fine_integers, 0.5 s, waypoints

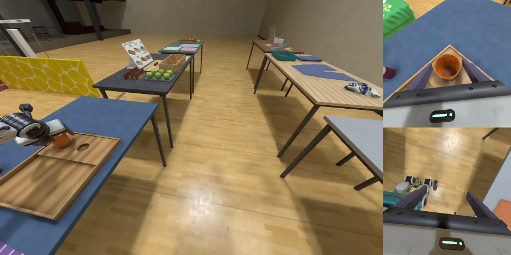R 286 -390 360, 0 0 -100, 0 -100 0, 128. L 541 677 64, 47 48 -74, 72 -69 0, 96. Base. Camera 154 6 513, 75 5 -66, 7 -100 0
28566,-39048,36050,-31414,2,1,12800,54110,67727,6380,-24824,-10565,-9566,9631,0,0,0

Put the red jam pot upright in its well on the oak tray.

28558,-39050,36047,-31416,3,1,12800,50230,67490,12768,-24121,-11544,-9231,8031,15,4,-3
